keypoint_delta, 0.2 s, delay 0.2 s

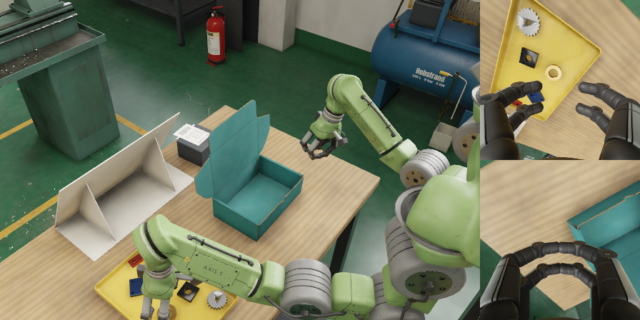R 238 886 999, -22 97 0, -87 -20 -46, 0, tips 19 -6 129, 18 4 130, -18 5 130, -18 -5 131. L -175 892 500, -9 99 7, -14 6 -99, 50, tips 18 33 132, 18 -33 132, -18 -33 132, -18 33 131. Base. Camera 1018, 0 67 74, 100 0 0

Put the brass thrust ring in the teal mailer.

R502500501503501503495499498t500514490i500478484m500477482r500523483 L495513512518501498493502490t500499499i500501499m500501499r500499499 B500500500
